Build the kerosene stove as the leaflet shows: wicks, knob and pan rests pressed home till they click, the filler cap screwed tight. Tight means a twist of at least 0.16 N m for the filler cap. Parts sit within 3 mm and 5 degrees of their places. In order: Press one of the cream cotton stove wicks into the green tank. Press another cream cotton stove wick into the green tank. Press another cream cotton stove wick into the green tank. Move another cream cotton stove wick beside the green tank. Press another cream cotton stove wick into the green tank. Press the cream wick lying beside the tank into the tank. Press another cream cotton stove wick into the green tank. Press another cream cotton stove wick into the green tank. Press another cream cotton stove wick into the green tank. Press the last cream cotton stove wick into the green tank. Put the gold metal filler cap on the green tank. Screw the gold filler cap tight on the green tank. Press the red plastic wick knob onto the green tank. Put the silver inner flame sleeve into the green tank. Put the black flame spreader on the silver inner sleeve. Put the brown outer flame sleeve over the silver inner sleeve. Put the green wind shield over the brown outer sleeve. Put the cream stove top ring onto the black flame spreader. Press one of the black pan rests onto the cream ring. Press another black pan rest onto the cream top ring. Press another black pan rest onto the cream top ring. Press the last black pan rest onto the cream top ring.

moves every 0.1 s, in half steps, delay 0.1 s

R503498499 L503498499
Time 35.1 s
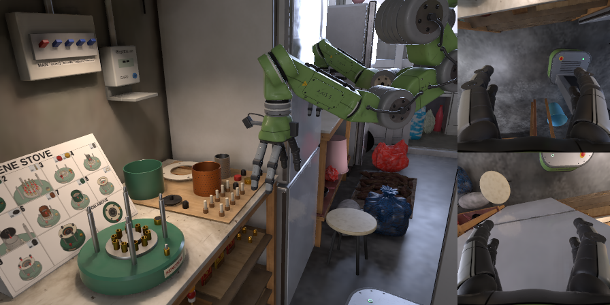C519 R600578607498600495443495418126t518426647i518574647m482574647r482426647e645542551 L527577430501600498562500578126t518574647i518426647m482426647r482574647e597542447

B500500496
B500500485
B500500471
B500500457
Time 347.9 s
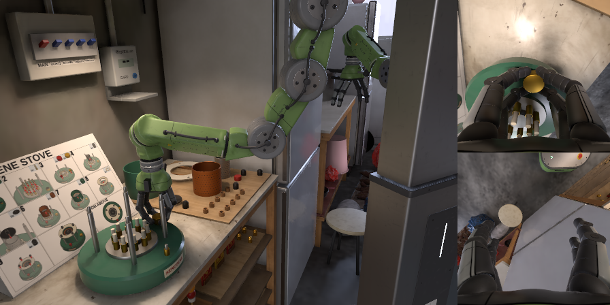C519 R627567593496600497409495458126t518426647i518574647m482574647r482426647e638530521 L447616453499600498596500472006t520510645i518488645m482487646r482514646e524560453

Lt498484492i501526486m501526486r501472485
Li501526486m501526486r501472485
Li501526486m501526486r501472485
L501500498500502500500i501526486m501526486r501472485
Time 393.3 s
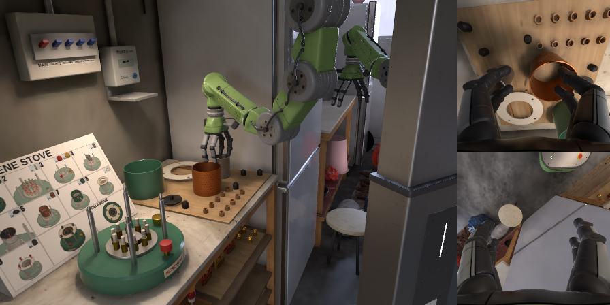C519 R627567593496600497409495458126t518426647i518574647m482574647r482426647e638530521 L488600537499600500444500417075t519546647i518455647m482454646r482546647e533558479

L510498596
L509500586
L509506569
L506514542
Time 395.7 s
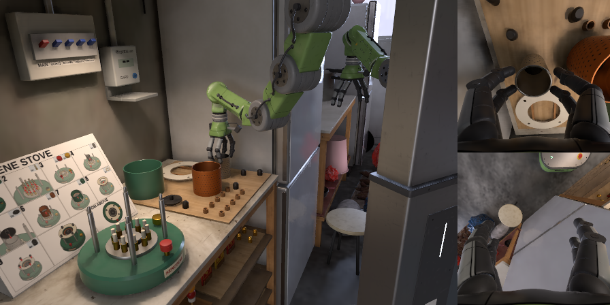C519 R627567593496600497409495458126t518426647i518574647m482574647r482426647e638530521 L490611558499600501444500417062t518540647i518461647m482461646r482539646e530554492

L501506498
Lr500501500
hold
hold
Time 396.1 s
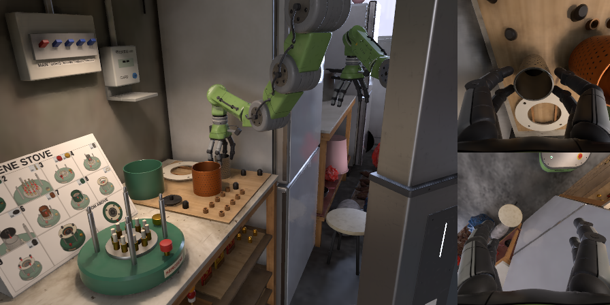C519 R627567593496600497409495458126t518426647i518574647m482574647r482426647e638530521 L490613558499600501444500417066t519541646i518459646m482459647r482541647e530554492

Lt500494500i500506500m500506500r500494500
Lt500489500i500511500m500511500r500489500
Lt500488500i500512500m500512500r500488500
Lt500488500i500512500m500512500r500488500
Lt500498499i500504499m500503499r500497499
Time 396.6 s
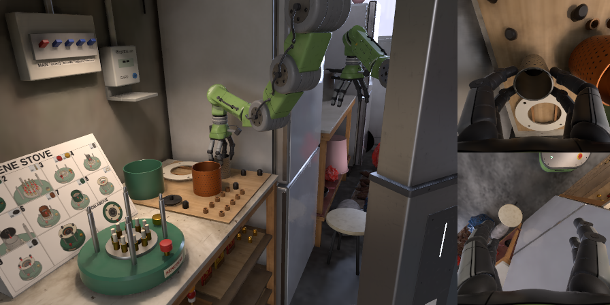C519 R627567593496600497409495458126t518426647i518574647m482574647r482426647e638530521 L490613558499600501444500417049t519532647i518467647m482468647r482531647e530554492

Lt500493498i500512497m500511497r500490497
Lt500487496i500520494m500519494r500483494
Lt500486497i500520495m500519495r500481495
Lt500486496r500482495
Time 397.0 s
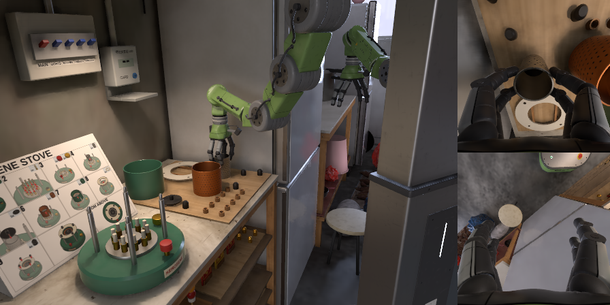C519 R627567593496600497409495458126t518426647i518574647m482574647r482426647e638530521 L490613558499600501444500417047t519531646i518468646m482469646r482530646e530554492

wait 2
L499480497t499487497
L499462497
L497444498
L494432494
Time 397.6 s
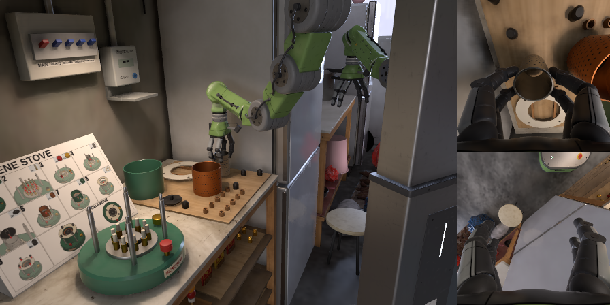C519 R627567593496600497409495458126t518426647i518574647m482574647r482426647e639530521 L490607558498600502444501417047t519531646i518468646m482469646r482530646e529553492

L483424486
L472424477
L460430466
L452442454
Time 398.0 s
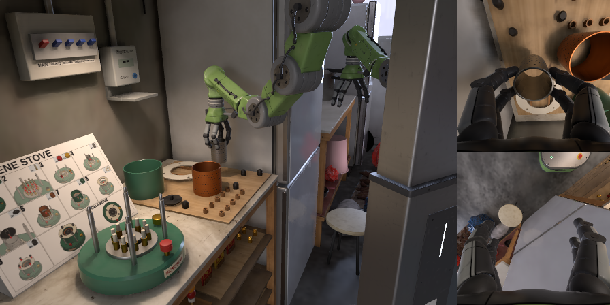C519 R628567593496600497409495458126t518426647i518574647m482574647r482426647e638530521 L485592554498600502444501417047t519531646i518469646m482469646r482530646e526550493

L448462442
L445482434
L444492429
L447496428
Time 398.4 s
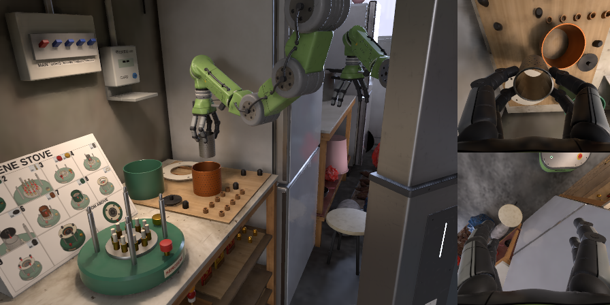C519 R627567593496600497409495458126t518426647i518574647m482574647r482426647e639530521 L474585542499600502444501417047t519531646i518469646m482469646r482530646e521548487

L449500427
L450500430
L451500428
L452496427
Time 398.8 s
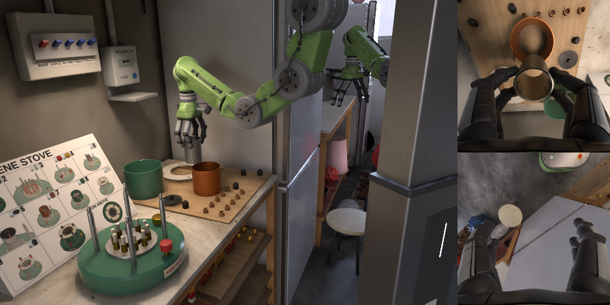C519 R627567593496600497409495458126t518426647i518574647m482574647r482426647e639530521 L462585527499600502444501417047t519531646i518469646m482469646r482530646e518548481

L460498422
L469500418
L481500413
L487500410
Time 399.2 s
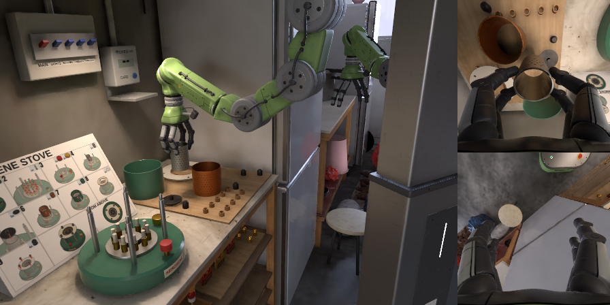C519 R627567593496600497409495458126t518426647i518574647m482574647r482426647e638530521 L454585510499600502444501417047t519531646i518469646m482469646r482530646e517549473

L489502411
L488504412
L491504412
L491502412
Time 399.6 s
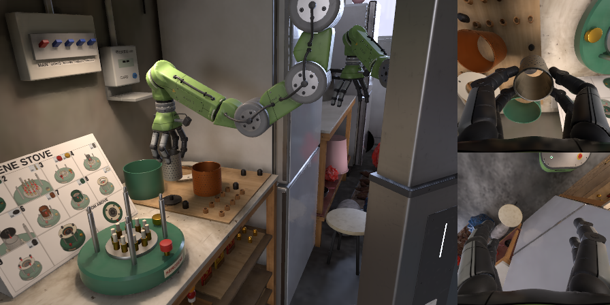C519 R627567592496600497409495458126t518426647i518574647m482574647r482426647e638530521 L451586491499600502444501417047t519531646i518469646m482469646r482530646e519550465

L489502411
L488504412
L488502412
L489500411
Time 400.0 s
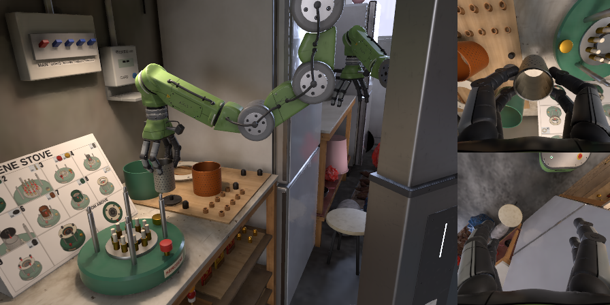C519 R627567592496600497409495458126t518426647i518574647m482574647r482426647e638530521 L448587472499600502444501417046t519531646i518469646m482469646r482530646e519550459

L486498411
L485498413
L485496413
L485496413
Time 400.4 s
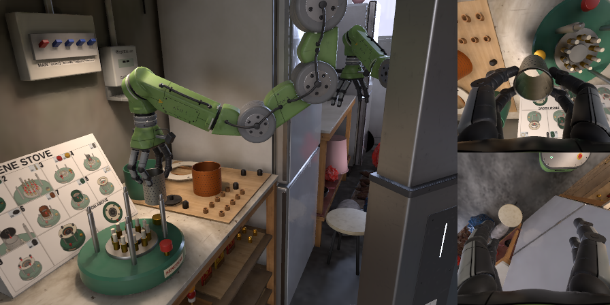C519 R627567592496600497409495458126t518426647i518574647m482574647r482426647e638530521 L445587453499600502444501417046t519531646i518469646m482469646r482530646e517549452

L480496415
L474496421
L471496430
L474498441
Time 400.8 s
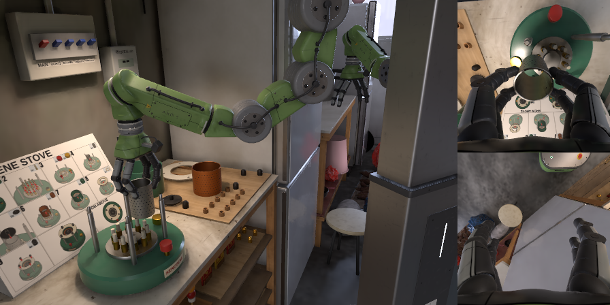C519 R627567592496600497409495458126t518426647i518574647m482574647r482426647e638530521 L439587436499600502444501417046t519531646i518469646m482469646r482530646e510546446

L483498458
L488496472
L495496485
hold
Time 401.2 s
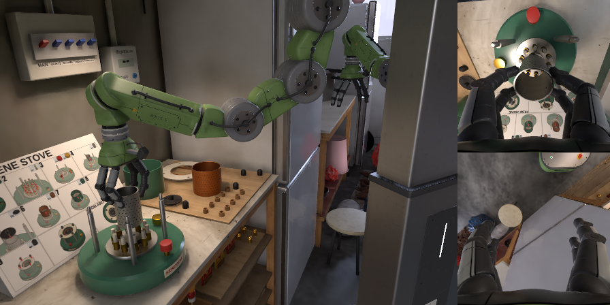C519 R627567592496600497409495458126t518426647i518574647m482574647r482426647e638530521 L435587427499600502444501417046t519531646i518469646m482469646r482530646e507544443

hold
hold
hold
hold
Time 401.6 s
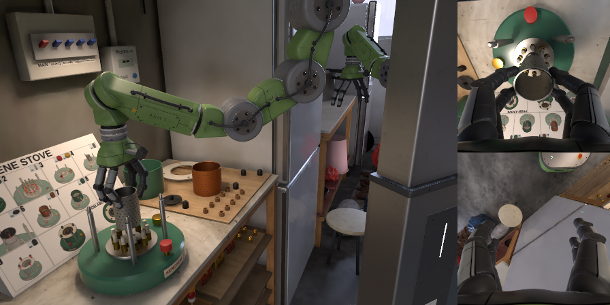C519 R627567592496600497409495458126t518426647i518574647m482574647r482426647e638530521 L435587427499600502444501417046t519531646i518469646m482469646r482530646e507545443

L504498500
hold
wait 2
L503504499
L505510499
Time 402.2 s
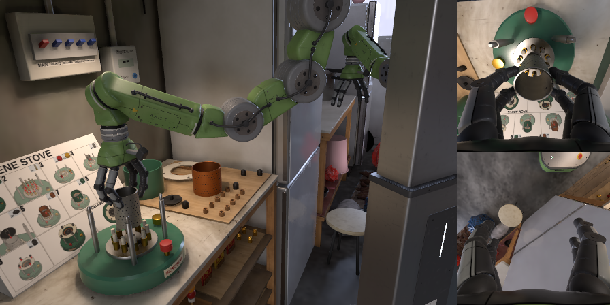C519 R627567592496600497409495458126t518426647i518574647m482574647r482426647e638530521 L435588428499600502444501417046t519531646i518469646m482469646r482530646e507545443

L505516499
L503522499
L503526499
L503524499
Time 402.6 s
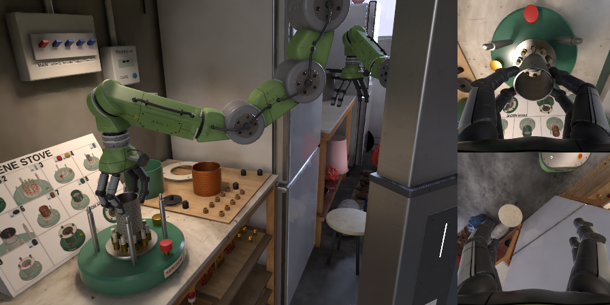C519 R627567592496600497409495458126t518426647i518574647m482574647r482426647e638530521 L435592427499600502444501417046t519531646i518469646m482469646r482530646e508547444

L503520499
L504516498
hold
Li501520494r501483496
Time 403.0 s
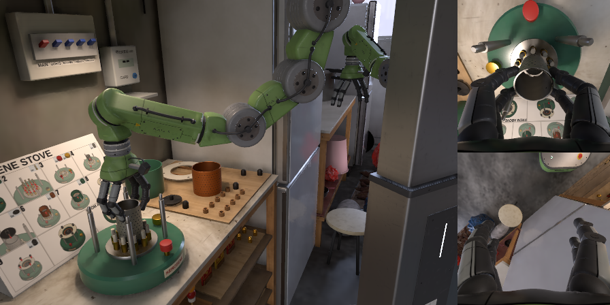C519 R627567592496600497409495458126t518426647i518574647m482574647r482426647e638530521 L436596427499600502444501417046t519531646i518469646m482469646r482530646e509548444

L503498499
hold
hold
L503504499
L503508499
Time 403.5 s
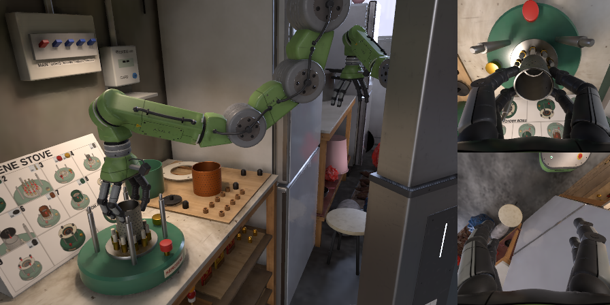C519 R627567592496600497409495458126t518426647i518574647m482574647r482426647e638530521 L436596427499600501444500417046t519531646i518469646m482470646r482530646e509549444

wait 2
L503498499
hold
L503500499
L503504499
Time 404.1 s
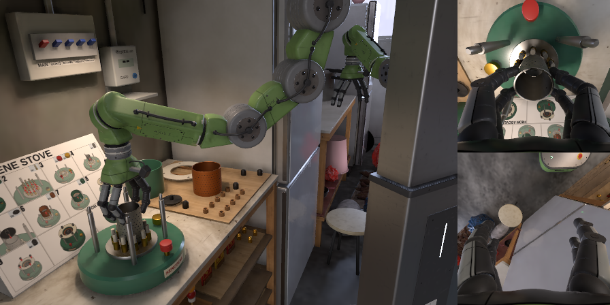C519 R627567592496600497409495458126t518426647i518574647m482574647r482426647e638530521 L436598427499600501444500417046t519531646i518469646m482470646r482530646e509549444

L502506501
L503504499
L503500499
hold
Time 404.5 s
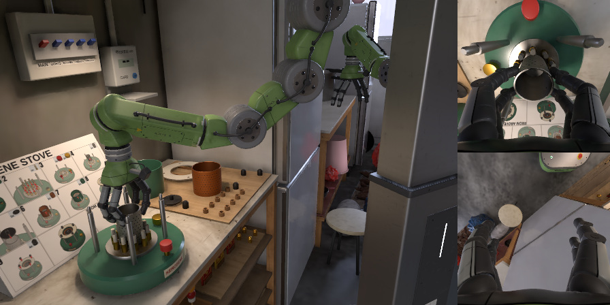C519 R627567592496600497409495458126t518426647i518574647m482574647r482426647e638530521 L435599427499600501444500417046t519531646i518469646m482470646r482530646e509549444

hold
L503500499
L503504499
hold
hold
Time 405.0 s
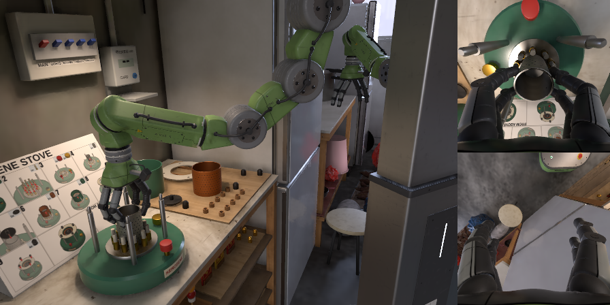C519 R627567592496600497409495458126t518426647i518574647m482574647r482426647e638530521 L436600427499600501444500417046t519531646i518469646m482470646r482530646e509550444

hold
L503500499
L503502499
hold
hold
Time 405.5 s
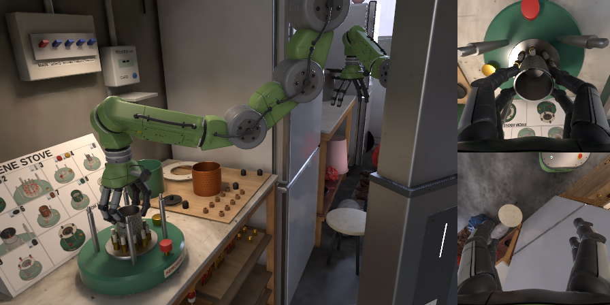C519 R627567592496600497409495458126t518426647i518574647m482574647r482426647e638530521 L435600427499600501444500417046t519531646i518469646m482470646r482530646e509550444

Lt500493498i500510498m500509498r500491498
Lt500499500i500500501m500501500r500499500
L503498499t500501500i500499500m500499500r500501500
Lt500501500i500499500m500499500r500501500
Lt500502500i500498500m500498500r500502500
Lt500502500i500498500m500497500r500502500
Lt500507500i500493500m500492500r500508500
Li500494500
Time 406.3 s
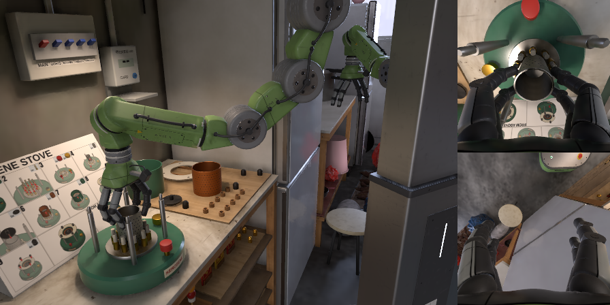C519 R627567592496600497409495458126t518426647i518574647m482574647r482426647e638530521 L435600428499600502444501417056t519536646i518464647m482464646r482535646e509550444

Lt499504500m500496500r500505500
hold
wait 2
L503488499
L503478499
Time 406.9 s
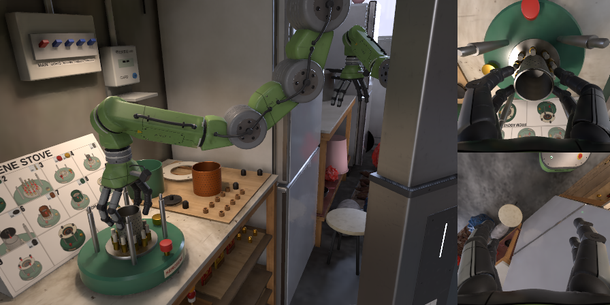C519 R627567592496600497409495458126t518426647i518574647m482574647r482426647e638530521 L435600428499600502444501417064t518540646i518460647m482460646r482540646e509549444

L503470499
L504466498
L503464499
L503470499
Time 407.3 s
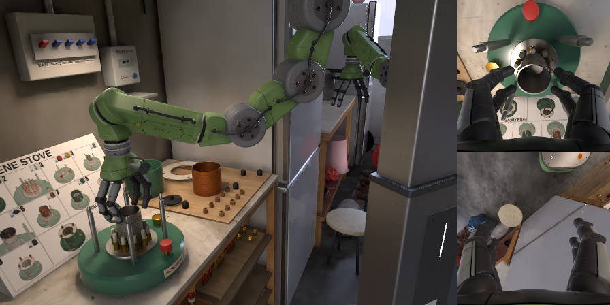C519 R627567592496600497409495458126t518426647i518574647m482574647r482426647e638530521 L436594427498600501444500417064t518540646i518460647m482460646r482540646e509547444

L503482499
hold
hold
L510498515t500497500i500503500m500503500r500497500
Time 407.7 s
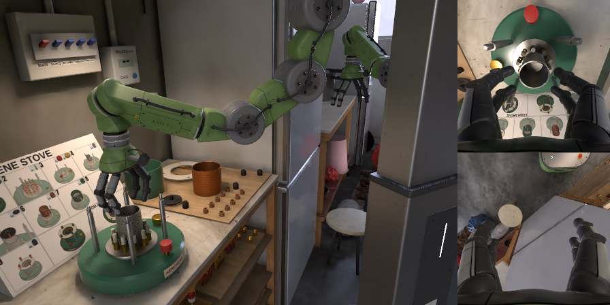C519 R627567592496600497409495458126t518426647i518574647m482574647r482426647e638530521 L436591427499600501444500417064t518540646i518460647m482460646r482540646e508547444

L521498533t500491500i500508500m500508500r500492500
L532498553t500488500i500512500m500512500r500488500
L537498567t500488500i500512500m500512500r500488500
L539502580
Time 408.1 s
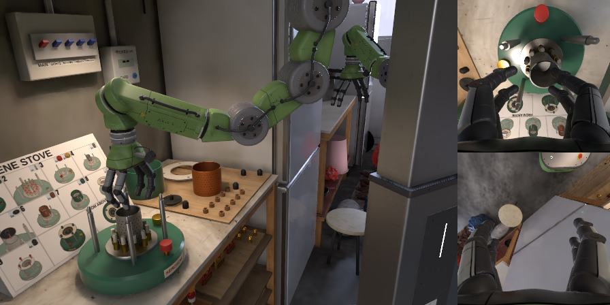C519 R627567592496600497409495458126t518426647i518574647m482574647r482426647e638530521 L440591436498600501444500417045t518530646i518469647m482469646r482531646e514550448

L537504588t500496499i500506499m500506499r500494499
L532508592t500499500i500502500m500501500r500499500
L526512591t500499500i500502500m500501500r500499500
L519520592t500494499i500508498m500508498r500492498
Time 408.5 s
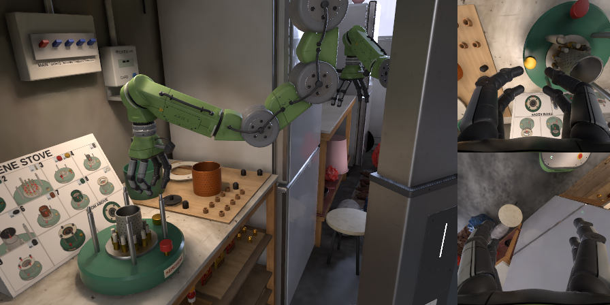C519 R627567593496600497409495458126t518426647i518574647m482574647r482426647e638530521 L447592455498600501444500417033t518524646i518476646m482476646r482525646e521553455

L515524591t500499500i500501500m500501500r500499500
L511528594t500498500i500503500m500503500r500497500
L507530592t500494498i500510497m500509498r500491498
L507530589t500499500i500501500m500501500r500499500
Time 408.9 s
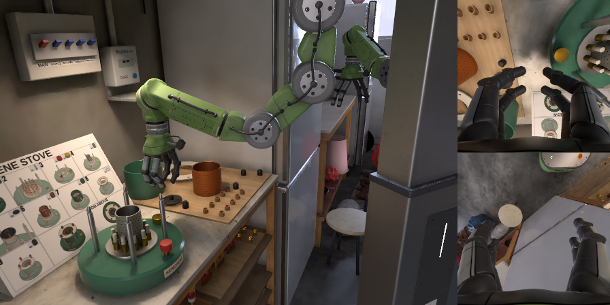C519 R627567592496600497409495458126t518426647i518574647m482574647r482426647e638530521 L450598476499600501444500417025t518521646i518480646m482479646r482521646e522556461

L507530589t500502501i500496501m500497501r500503501
L507534589m500494502
L506538582
L506548559
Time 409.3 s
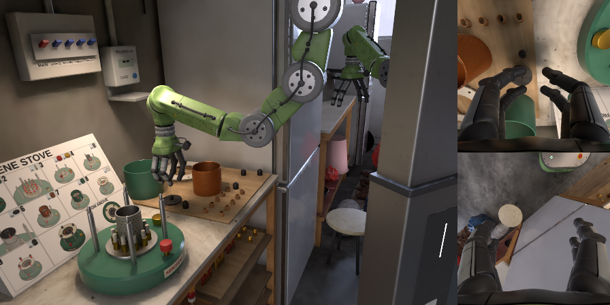C519 R627567593496600497409495458126t518426647i518574647m482574647r482426647e638530521 L451606495499600501444500417026t518521646i518479646m482479646r482521646e520556468

L503554532
L500546512
L501532503
L502516497
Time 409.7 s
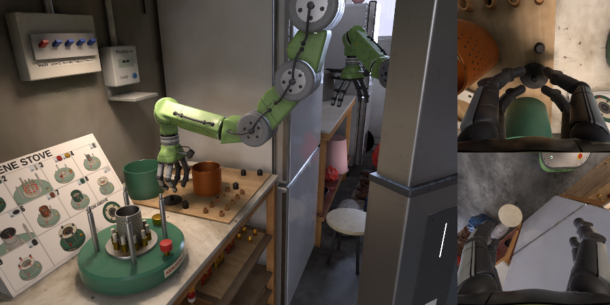C519 R627567593496600497409495458126t518426647i518574647m482574647r482426647e638530521 L451616502499600501444500417027t518521646i518478646m482478646r482521646e520557469

hold
L501498498
hold
L501500498t500498500i500502500m500502500r500498500
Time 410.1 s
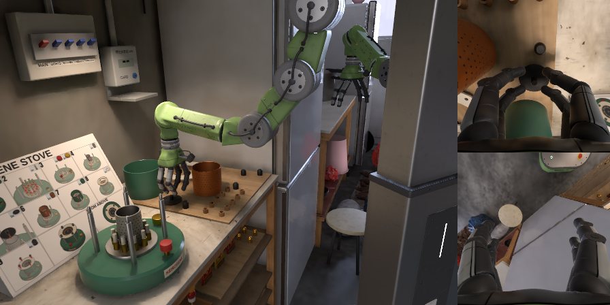C519 R627567592496600497409495458126t518426647i518574647m482574647r482426647e638530521 L451617502499600501444500417027t518521646i518478646m482478646r482521646e520558469

L500508500i500503499m500504499r500497499
L498518499t500493498i500510497m500510497r500490497
L498524499t500499500i500501500m500501500r500499500
L501524498t500495499i500506499m500506499r500494499
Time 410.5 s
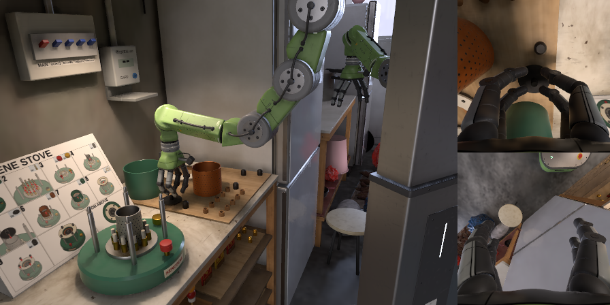C519 R627567592496600497409495458126t518426647i518574647m482574647r482426647e638530521 L451621502499600501444501417016t518517645i518484645m482484645r482515645e520558469

L501520498t500503501i500496502m500496502r500504502
L501514498
L501508498
hold
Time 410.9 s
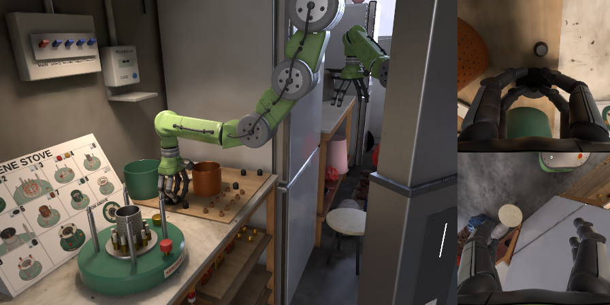C519 R627567593496600497409495458126t518426647i518574647m482574647r482426647e638530521 L451625502499600501444500417022t518519646i518481646m482481647r482519646e520558469

hold
hold
Lt500496500i500505500m500505500r500495500
hold
Lt500496500i500505500m500506500r500495500
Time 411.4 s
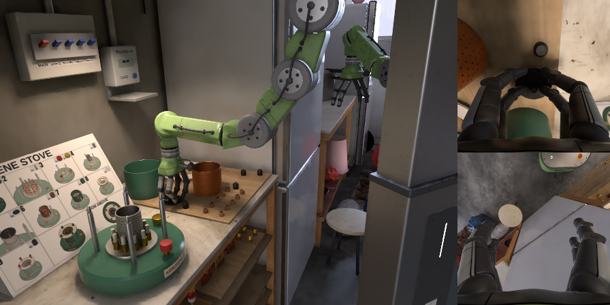C519 R627567592496600497409495458126t518426647i518574647m482574647r482426647e638530521 L451625502499600501444500417016t518516646i518484647m482484647r482516647e520558469

Lt500496500i500505500m500506500r500495500
Lt500496500i500505500m500505500r500495500
Lt500496500m500501500r500500499
Lt500499500i500503499m500506498r500495498
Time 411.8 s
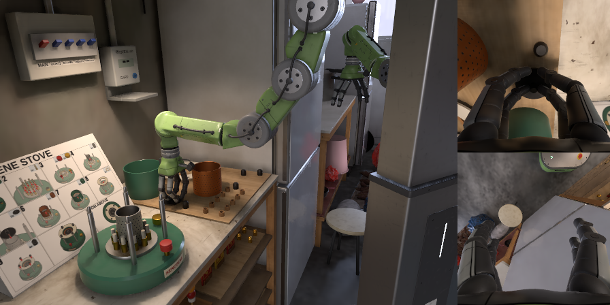C519 R627567592496600497409495458126t518426647i518574647m482574647r482426647e638530521 L450625502499600502444500417006t518512646i518489647m482487648r482514647e520558469

Lt500494497i500511495m500515494r500486494
Lt500488493i500519489m500523488r500477489
Lt500486492i500520488m500527485r500473486
Li500517490m500527485r500473486
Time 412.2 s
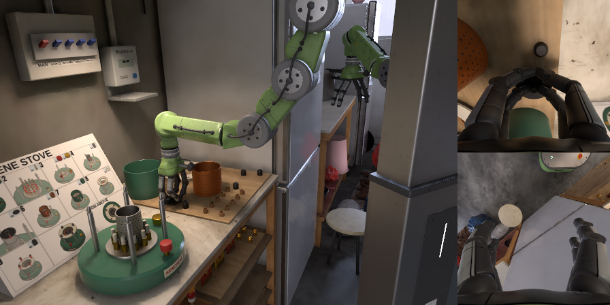C519 R627567593496600497409495458126t518426647i518574647m482574647r482426647e638530521 L451625502499600501444500417000t518507644i518496643m482489647r482513646e520558469

Lt500487494i500518490m500528485r500472485
Lm500528484r500472485
hold
Lt500487493
hold
hold
hold
hold
hold
hold
Li500519489
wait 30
L503484499
L501468498
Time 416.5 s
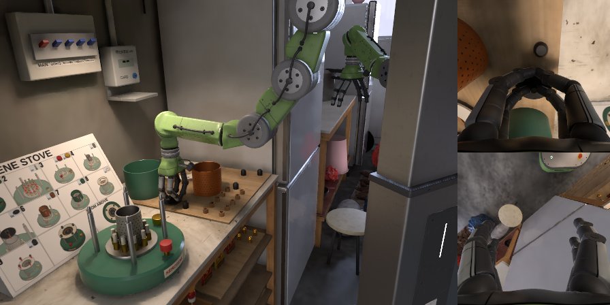C519 R627567593496600497409495458126t518426647i518574647m482574647r482426647e638530521 L451624502499600502444501417000t518507644i518496643m482489646r482512646e520558469

L501454494
L501446487
L500442472
L498442460
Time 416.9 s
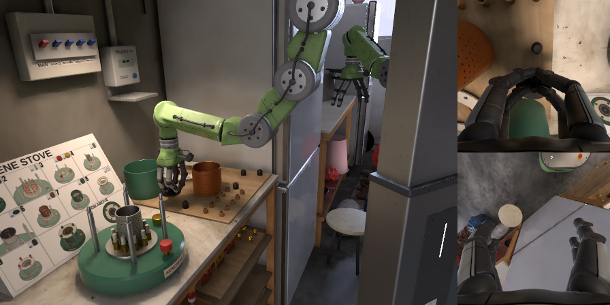C519 R627567593496600497409495458126t518426647i518574647m482574647r482426647e638530521 L450613499498600502444500417000t518507644i518496643m482489646r482512646e520557468

L498446451
L497448445
L498450443
L500450444
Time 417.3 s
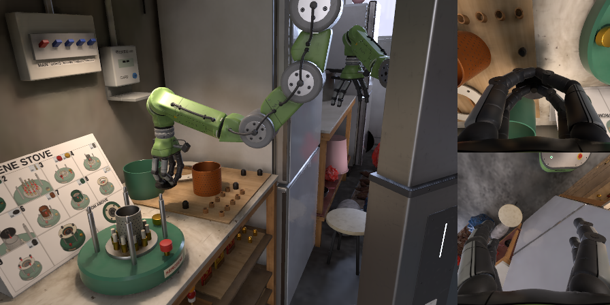C519 R627567592496600497409495458126t518426647i518574647m482574647r482426647e638530521 L450602488498600502444501417000t518507644i518496643m482489646r482512646e521556464

L501450443r500472485
L499452442
L497460436
L499466433
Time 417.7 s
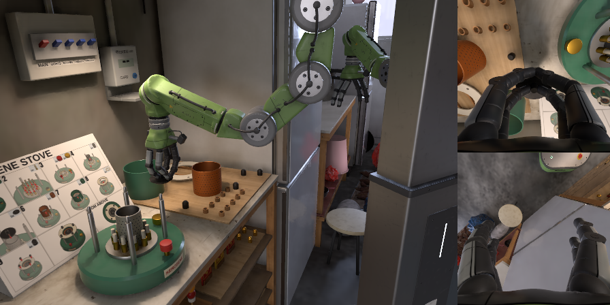C519 R627567592496600497409495458126t518426647i518574647m482574647r482426647e638530521 L449592476498600502444501417000t518507644i518496643m482489646r482512646e521553460

L499474430
L497480429
L498486427
L500484428
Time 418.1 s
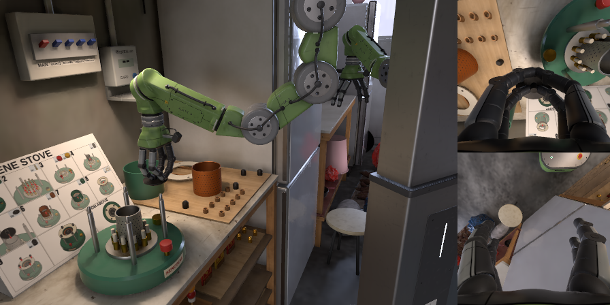C519 R627567592496600497409495458126t518426647i518574647m482574647r482426647e638530521 L448588461498600502444501417000t518507644i518496643m482489646r482512646e520551456

L498486427
L495488428
L488490429
L482492430
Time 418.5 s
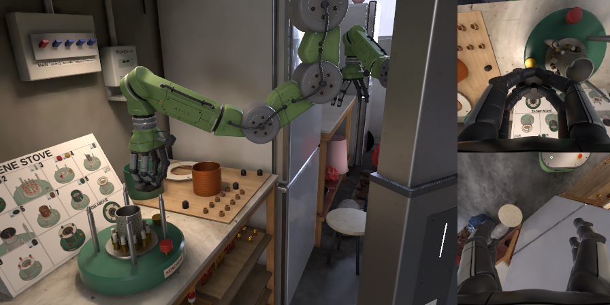C519 R627567592496600497409495458126t518426647i518574647m482574647r482426647e638530521 L446586445499600502444501417000t518507644i518496643m482489646r482512646e518549451

L480498431
L479500433
L480500438
L483500449
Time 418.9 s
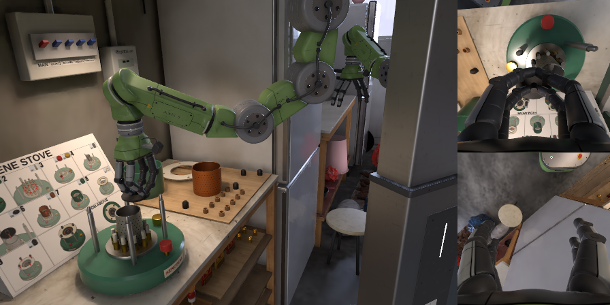C519 R627567592496600497409495458126t518426647i518574647m482574647r482426647e638530521 L441586431499600502444501417000t518507644i518496643m482489646r482512646e513547445

L489498464
L493498475
L498498487
L503498495
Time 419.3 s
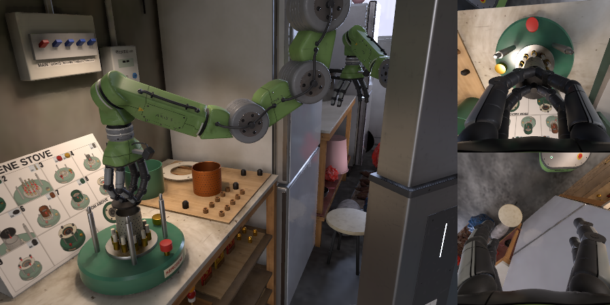C519 R627567592496600497409495458126t518426647i518574647m482574647r482426647e638530521 L439587425499600502444501417000t518507644i518496643m482489646r482512646e510546443

hold
hold
L503502499
L503508499
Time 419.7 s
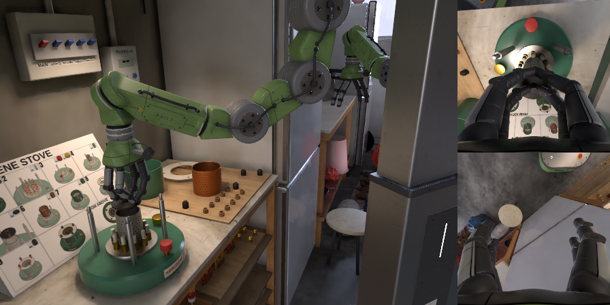C519 R627567592496600497409495458126t518426647i518574647m482574647r482426647e638530521 L439587425499600501444501417000t518507644i518496643m482489646r482512646e511546443

L502510501
L502508501
L503506499
L501504498
